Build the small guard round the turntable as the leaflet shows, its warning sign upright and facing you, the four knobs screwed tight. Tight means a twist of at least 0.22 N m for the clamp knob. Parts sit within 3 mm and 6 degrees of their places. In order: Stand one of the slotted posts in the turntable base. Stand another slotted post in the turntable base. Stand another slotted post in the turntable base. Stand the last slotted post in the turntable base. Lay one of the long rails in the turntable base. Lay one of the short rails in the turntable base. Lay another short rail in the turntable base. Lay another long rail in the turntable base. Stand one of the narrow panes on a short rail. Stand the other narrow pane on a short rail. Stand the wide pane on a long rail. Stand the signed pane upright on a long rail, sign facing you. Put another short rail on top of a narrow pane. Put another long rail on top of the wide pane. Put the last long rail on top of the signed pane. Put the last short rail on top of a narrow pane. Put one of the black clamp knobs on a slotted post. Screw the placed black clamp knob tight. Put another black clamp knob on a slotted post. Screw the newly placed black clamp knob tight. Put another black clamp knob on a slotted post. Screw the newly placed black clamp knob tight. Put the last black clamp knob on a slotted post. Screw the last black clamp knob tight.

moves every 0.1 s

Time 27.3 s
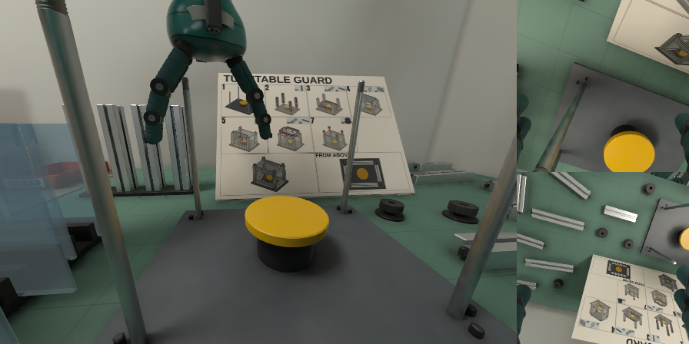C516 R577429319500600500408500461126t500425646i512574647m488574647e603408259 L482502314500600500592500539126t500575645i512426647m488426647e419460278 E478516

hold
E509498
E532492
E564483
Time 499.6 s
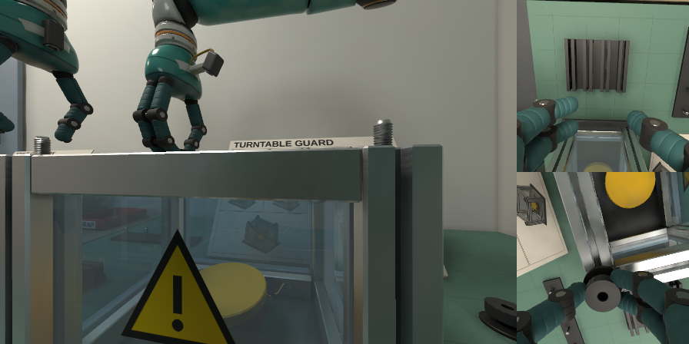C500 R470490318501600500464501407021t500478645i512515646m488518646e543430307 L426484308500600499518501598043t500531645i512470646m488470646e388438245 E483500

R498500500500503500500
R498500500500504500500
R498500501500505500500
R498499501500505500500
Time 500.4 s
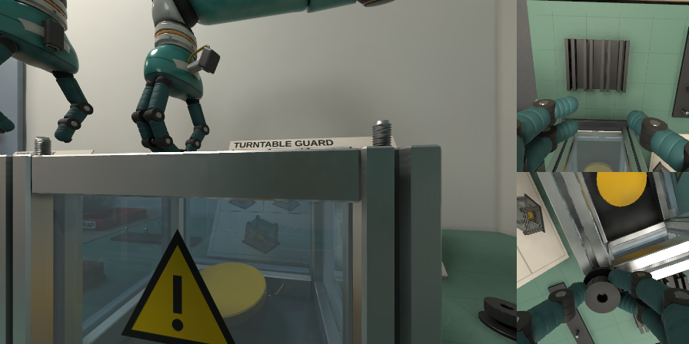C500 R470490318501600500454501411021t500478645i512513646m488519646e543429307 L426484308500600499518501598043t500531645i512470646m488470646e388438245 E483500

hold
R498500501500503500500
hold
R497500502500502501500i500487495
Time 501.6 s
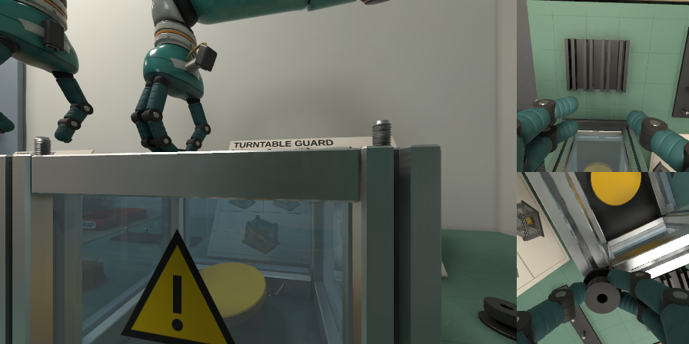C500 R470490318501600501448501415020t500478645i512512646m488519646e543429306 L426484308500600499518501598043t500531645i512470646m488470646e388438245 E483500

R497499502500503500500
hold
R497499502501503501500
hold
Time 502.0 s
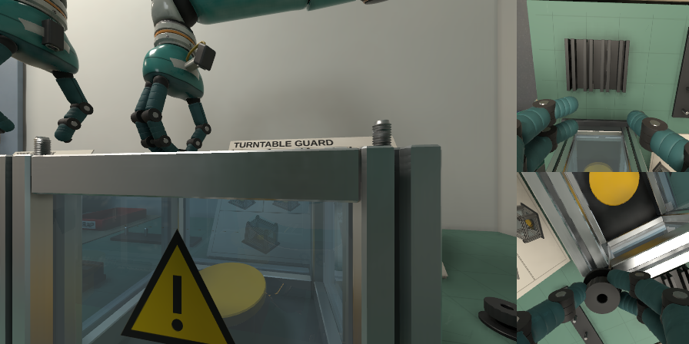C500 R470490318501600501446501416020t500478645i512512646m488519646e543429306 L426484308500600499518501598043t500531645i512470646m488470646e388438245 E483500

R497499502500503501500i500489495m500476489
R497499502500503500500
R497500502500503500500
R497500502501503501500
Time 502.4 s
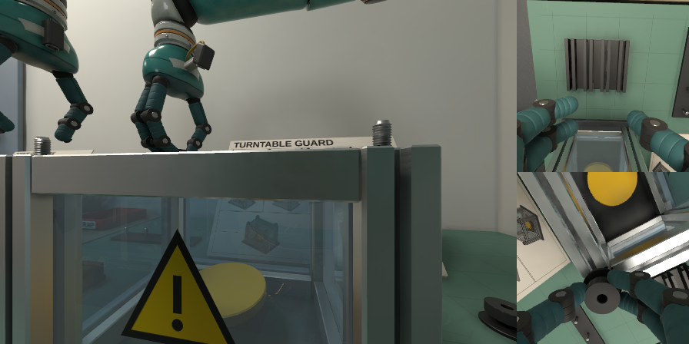C500 R470490318501600500444501417020t500478645i512512646m488519646e543429306 L426484308500600499518501598043t500531645i512470646m488470646e388438245 E483500

R497499502501504501500
hold
R497500502500503500500
hold
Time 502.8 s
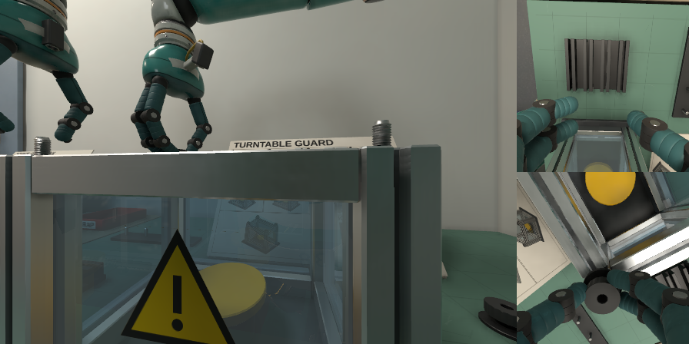C500 R470490318501600500442501419020t500478645i512512646m488519646e543429306 L426484308500600499518501598043t500531645i512470646m488470646e388438245 E483500

R497499503500503501500
hold
R497500502501503500500
R497500502501504500500
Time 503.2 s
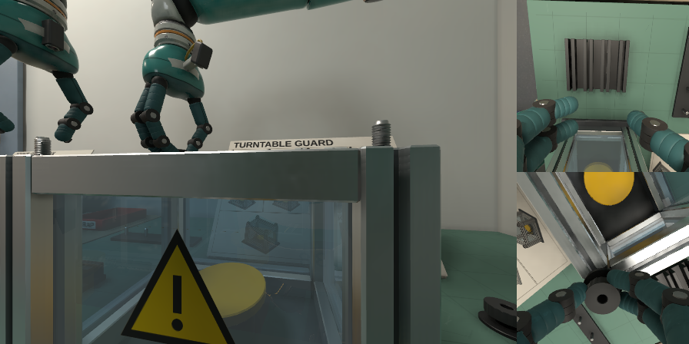C500 R470490318501600501440501420020t500478645i512512646m488519646e543429306 L426484308500600499518501598043t500531645i512470646m488470646e388438245 E483500

R499500501499499500500
Ri500490496
hold
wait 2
R500500500500500500500
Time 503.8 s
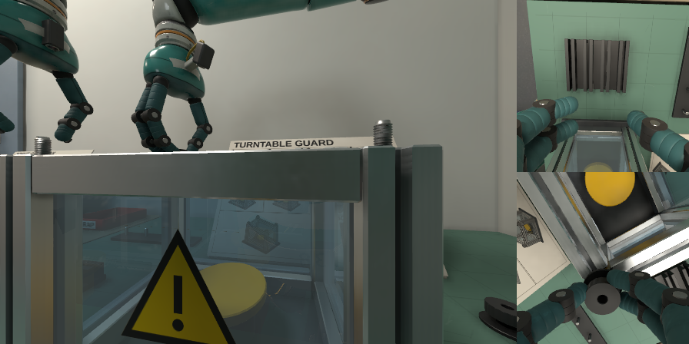C500 R470490317501600500442500418020t500478645i512512646m488519646e543429306 L426484308500600499518501598043t500531645i512470646m488470646e388438245 E483500

hold
hold
Ri500491496m500474488
R500500500500500500500
hold
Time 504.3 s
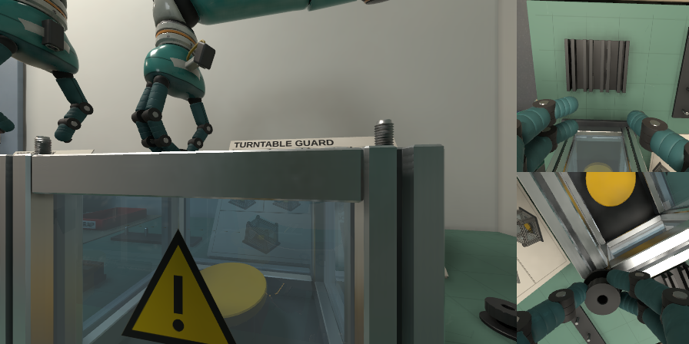C500 R470490317501600500443500418020t500479645i512512646m488519646e543429306 L426484308500600499518501598043t500531645i512470646m488470646e388438245 E483500

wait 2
Rt500517494i500494498m500481493
Rt500505498i500498499m500494498
Rt500499500i500501500m500501500
Rt500498500i500502500m500502500
Rt500497500i500503500m500503500
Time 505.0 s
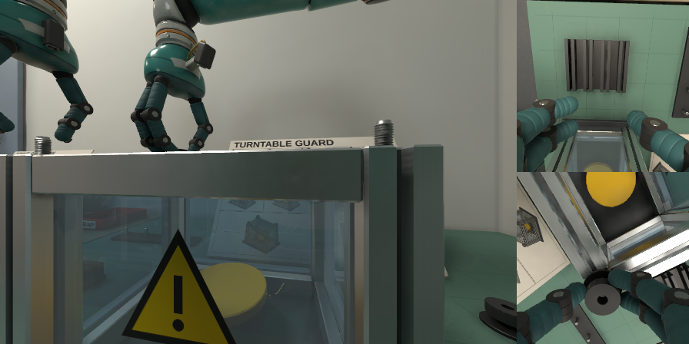C500 R470490317501600500443500418025t500476645i512513646m488522646e544429306 L426484308500600499518501598043t500531645i512470646m488470646e388438245 E483500

Rt500496500i500506500m500504500
Rt500490500i500519500m500510500
Rt500493500m500508500
Rt500496500i500512500
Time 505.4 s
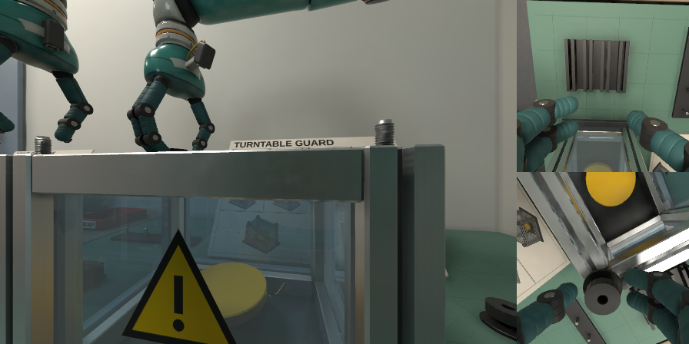C500 R470490317501600500443500418045t500468645i512529646m488530646e544429306 L426484308500600499518501598043t500531645i512470646m488470646e388438245 E483500

Ri500504500
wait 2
R500499500
R499496500500501500500
R499491501500502500500
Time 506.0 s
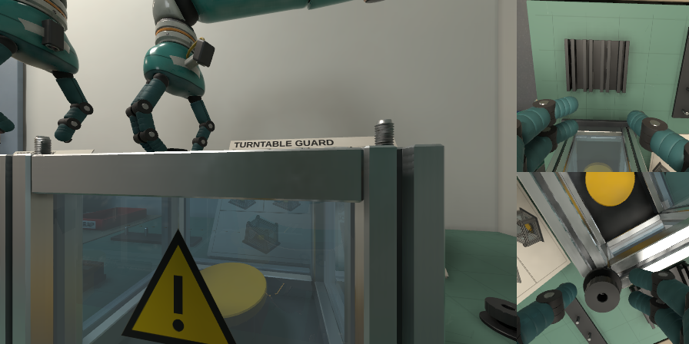C500 R470489317501600500442500418046t500468645i512531646m488531646e543428306 L426484308500600499518501598043t500531645i512470646m488470646e388438245 E483500

R500484501501502500500
R500480500
R500480500
R499481500
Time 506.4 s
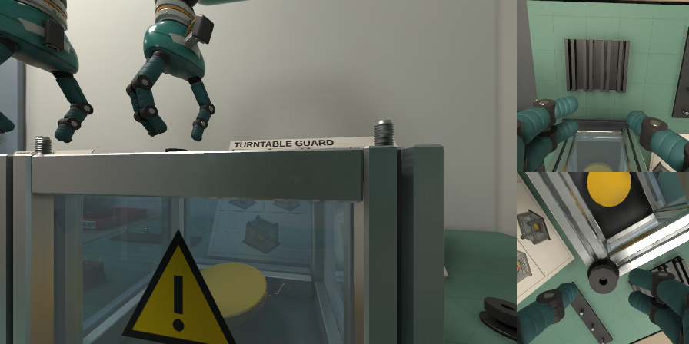C500 R470481318501600500441501419046t500468645i512531646m488531646e543426304 L426484308500600499518501598043t500531645i512470646m488470646e388438245 E483500

R499484500
R500489500
R501495500
hold
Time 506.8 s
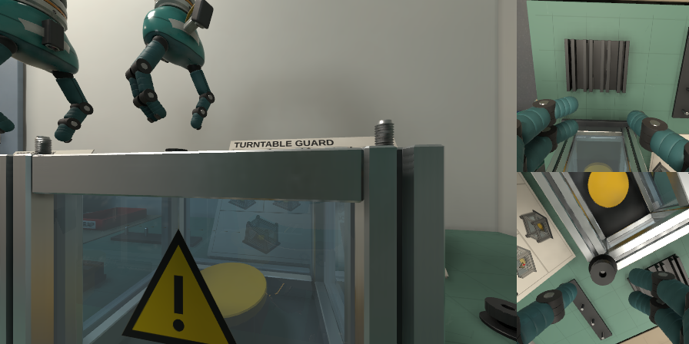C500 R470477318501600500441501419046t500468645i512531646m488531646e542424303 L426484308500600499518501598043t500531645i512470646m488470646e388438245 E483500

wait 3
B500501499
B500502498
L500500499500499500500 B499502497
B499503497
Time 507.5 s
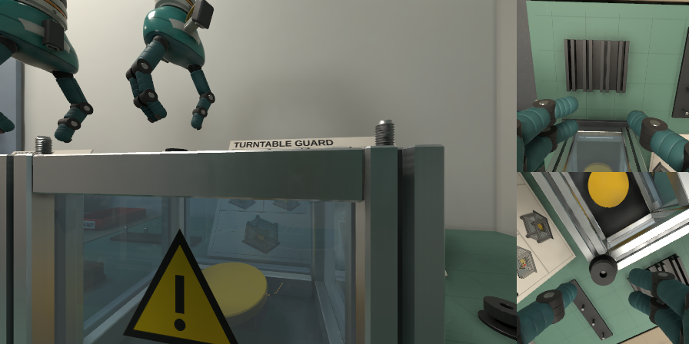C500 R470477318501600500441501419046t500468645i512531646m488531646e543424303 L426484308500600499518501598043t500531645i512470646m488470646e388438245 E483500

R500499500 L501500499500499500500 B499504496
B499505495
L499500499500499500500 B499506494
L500500499500498500500 B499506493
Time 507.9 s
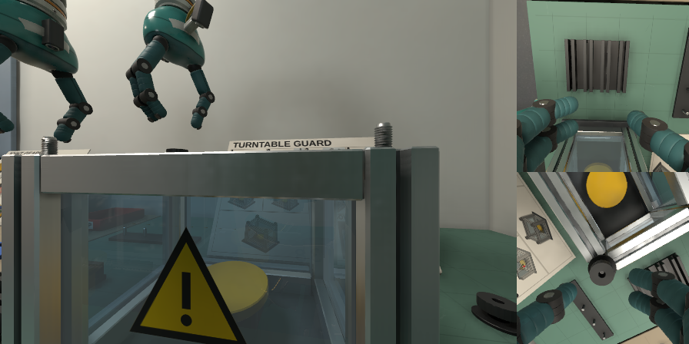C500 R469479319501600500440501420046t500468645i512531646m488531646e541427303 L425486310500600499518501598043t500531645i512470646m488470646e386440248 E483500

L501500499500498500500 B499507492
L501500499 B498508491
L500500498500498500500 B498508490
L500500498 B498509490
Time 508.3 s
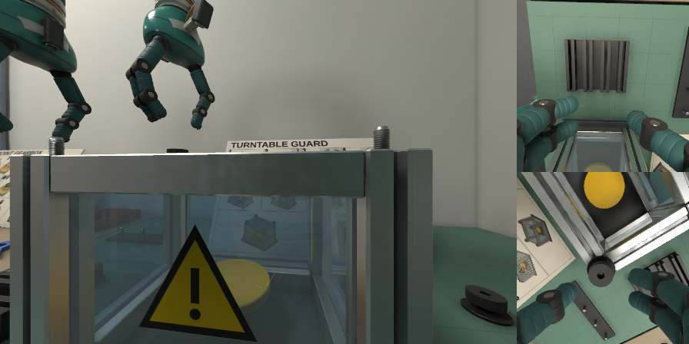C500 R470475319501600500440501420046t500468645i512531646m488531646e542423303 L426482309500600499515501599043t500531645i512470646m488470646e387436247 E483500

L501500499500498500500 B498510489
L501500499500497500500 B498510488
L500500498500497500500 B498511488
L501500498500498500500 B498512487
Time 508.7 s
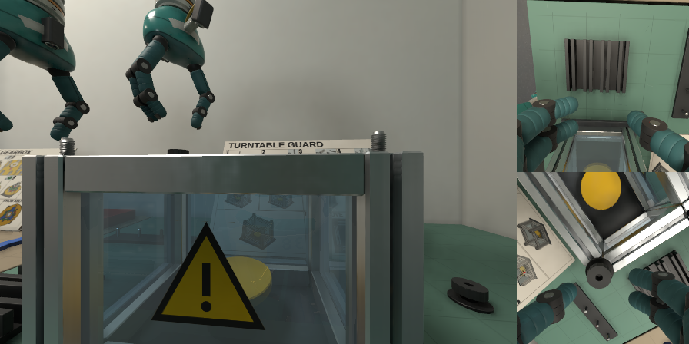C500 R468476314501600500439501421046t500468645i512531646m488531646e540424297 L424483303500600499512501599043t500531645i512470646m488470646e384437242 E483500

L501500498500498500500 B498512486
L501500498500497500500 B497512486
L501500498500497500500 B497513485
L501500497500497500500 B497514485
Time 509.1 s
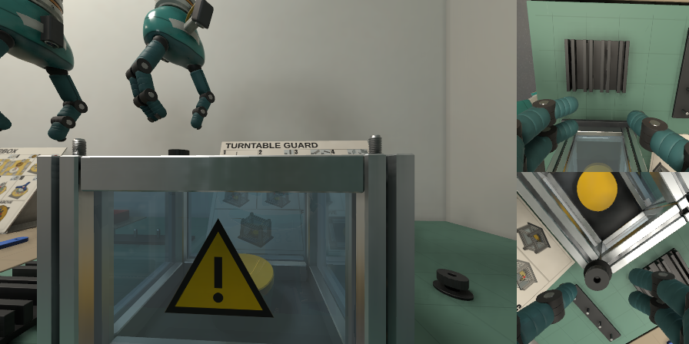C501 R469478319501600500438501421046t500468645i512531646m488531646e540426302 L425485309500600499510501600043t500531645i512470646m488470646e383439248 E483500

L501500498500496500500 B497514484
L501501498500496500500 B497514484
L502500498500497500500 B497515483
L502500498500497500500 B497516483
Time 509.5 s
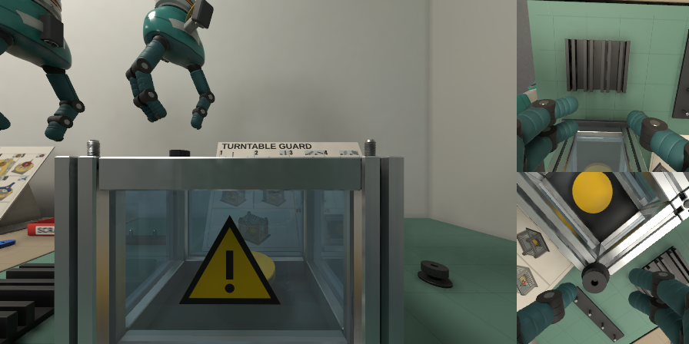C500 R469476318501600500440501420046t500468645i512531646m488531646e542424301 L427483305500600499502501600043t500531645i512470646m488470646e385437244 E483500

L501500498500497500500 B497516482
L500500498500496500500 B497516482
L501500498500496500500 B497516482
L502500498500496500500 B497516481
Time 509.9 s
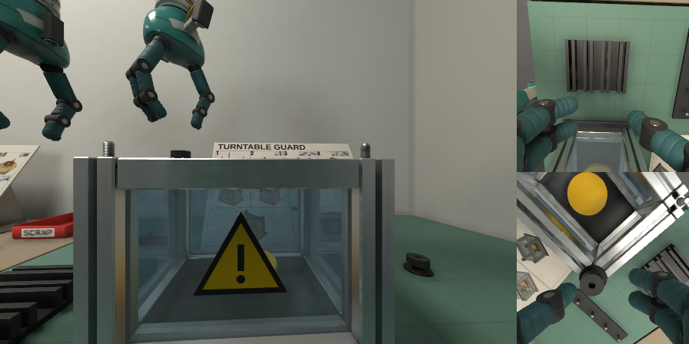C500 R470478321501600500441501419046t500468645i512531646m488531646e542425305 L428485307500600499496501600043t500531645i512470646m488470646e386438247 E483500

L502500497500496500500 B497517481
L502500497500496500500 B497517481
L501500498500497499500 B497517481
L502500498500497499500 B497517481
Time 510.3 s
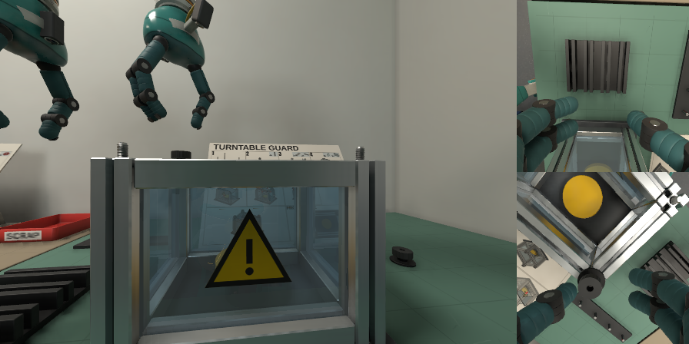C499 R467477317501600500440501420046t500468645i512531646m488531646e539424301 L426484302500600499491501600043t500531645i512470646m488470646e383437242 E483500

L502500498500496500500 B496517481
L502500498500496500500 B496517481
L502500498500496500500 B497517481
L502500498500496500500 B497517481
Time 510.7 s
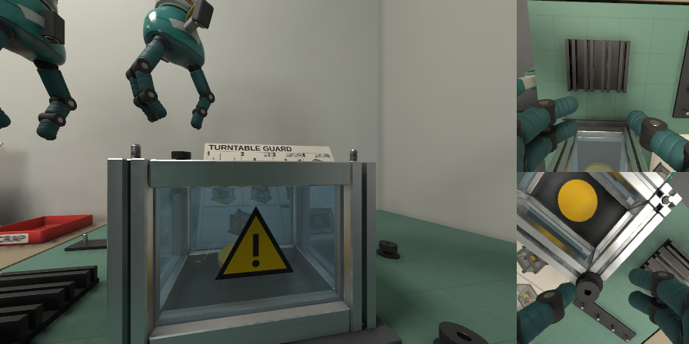C500 R468477316501600500440501420046t500468645i512531646m488531646e540424300 L428484301501600499485501599043t500531645i512470646m488470646e384436242 E483500

L502500498500496500500 B497516481
L502500498500496500500 B497516481
L503499498500497500500 B497517482
L502500498500497500500 B496517482
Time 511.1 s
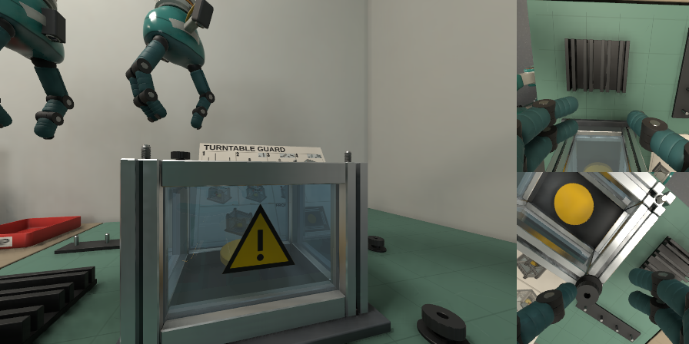C500 R469477317501600500439501420046t500468645i512531646m488531646e541425301 L430485301500600499480501598043t500531645i512470646m488470646e385437243 E483500

L501500498500496500500 B496516482
L502500498500496500500 B497515482
L503500498500497500500 B497515483
L502501499500497500500 B497515483
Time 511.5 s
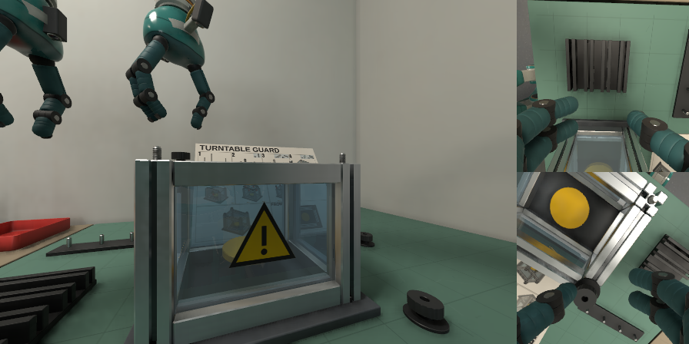C500 R471480317501600500440501420046t500468645i512531646m488531646e543427301 L433487300500600500474501597043t500531645i512470646m488470646e387439241 E483500

L501500498500497500500 B497515483
L502500498500497500500 B497514484
L502500499500497500500 B498514485
L502500499500497500500 B498513485
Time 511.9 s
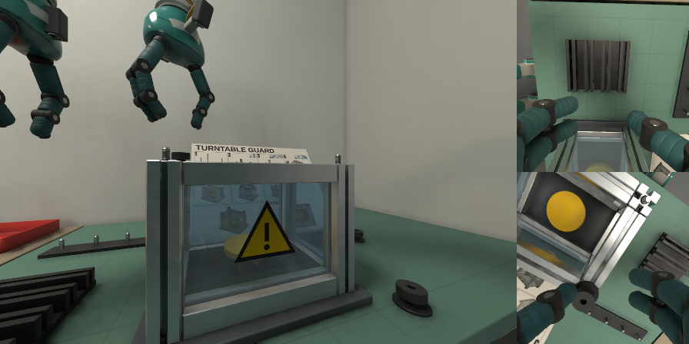C500 R471478315501600500441501419046t500468645i512531646m488531646e544425299 L434485296501600500469501595043t500531645i512470646m488470646e388436238 E483500

L501500499500497500500 B497513485
L502500499500497500500 B497512486
L502499498500497500500 B498512487
L502500499500498500500 B498511488
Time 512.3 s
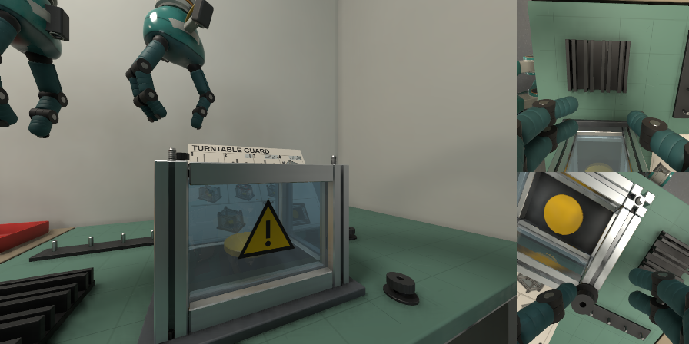C500 R470478319501600500439501420046t500468645i512531646m488531646e542425302 L433485300500600500466500594043t500531645i512470646m488470646e385436244 E483500

L501501500500498500500 B498510488
L501500499500498500500 B498510489
L502499499500498500500 B498509490
L501500499500498500500 B498509490
